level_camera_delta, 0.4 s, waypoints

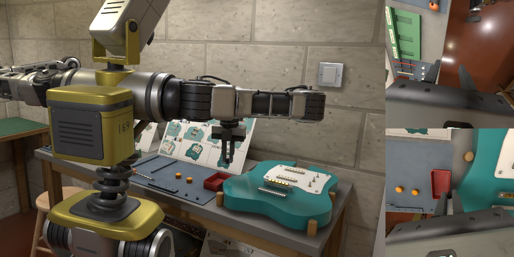R 127 396 1082, 0 100 0, 95 0 -31, 13. L -449 301 1234, 0 100 0, -58 0 -81, 44. Base. Camera 503, 0 26 97, 100 -1 0

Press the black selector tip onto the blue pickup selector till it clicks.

R662500479500500500487 L500500500500500500500 B500500500
